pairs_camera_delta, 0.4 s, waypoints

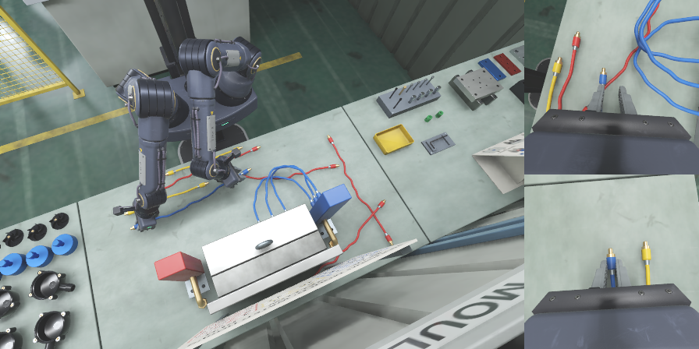R -455 187 985, -50 53 68, -42 -84 34, 15. L -84 -1 1028, 42 9 90, 51 80 -32, 26. Base. Camera 1019, 1 -38 -92

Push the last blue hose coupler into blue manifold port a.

R: position x=-53 y=+25 z=-10 rotation rx=-0.5 ry=-1.1 rz=+0.5 grip=-15 | L: position x=-34 y=+18 z=+5 rotation rx=-0.1 ry=-0.1 rz=+0.1 | base forward=+0 left=+0 turn_left=+0.0
